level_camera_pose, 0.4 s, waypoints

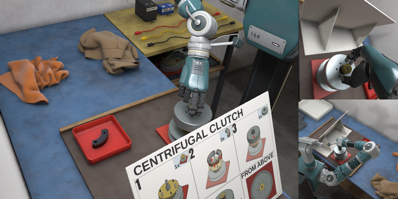R 169 583 654, -1 100 1, -14 1 -99, 39, tips 15 20 124, 24 73 126, 6 74 125, -10 40 65, -22 39 59. Base. Camera 743, 4 66 75, 100 -6 0
R542646414499600501486501401039t500500500i500500500m500500500r500500500l500500500 B500500500

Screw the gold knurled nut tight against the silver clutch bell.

R542646413499600501538501407039i500499500l500500501
